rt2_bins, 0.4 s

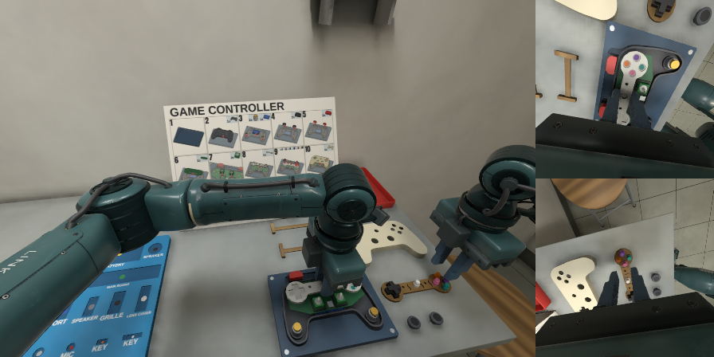R 380 -329 62, 0 0 -100, -99 -16 0, 22. L 358 -102 45, 0 0 -100, -98 -19 0, 19. Base. Head 0 36. Camera 117 0 449, 81 0 -58, 0 -100 0

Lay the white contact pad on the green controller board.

0 128 128 128 128 128 128 204 128 128 126 128 128 128 222 128 128 128 128 128
